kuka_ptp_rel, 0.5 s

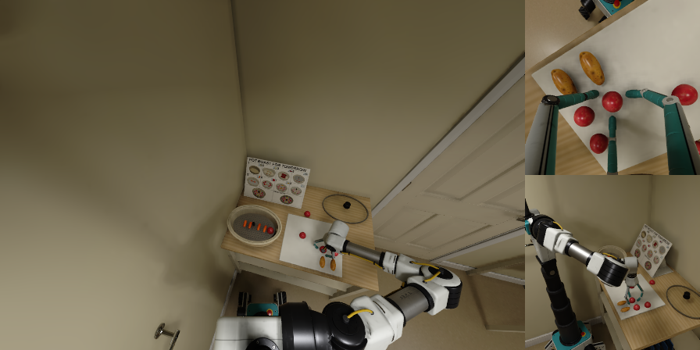R joints 63 74 -103 122 60 -62 39, 388 -371 25, 0 0 -100, 96 28 0, 59, tips 0 -36 200, 31 18 199, -31 18 199. Torso joints 537. Base. Camera 48 -11 1194, 61 0 -79, 0 -100 -1

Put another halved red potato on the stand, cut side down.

PTP_REL {A1 -0.07, A2 -0.02, A3 0.00, A4 -0.18, A5 0.02, A6 0.12, A7 -0.14}
GRIP(36.9)
SET_thumb({thumb_x 0.0, thumb_y 13.4, thumb_z 0.0})
SET_index({index_x -10.1, index_y -6.0, index_z 0.6})
SET_middle({middle_x 10.1, middle_y -5.9, middle_z 0.6})
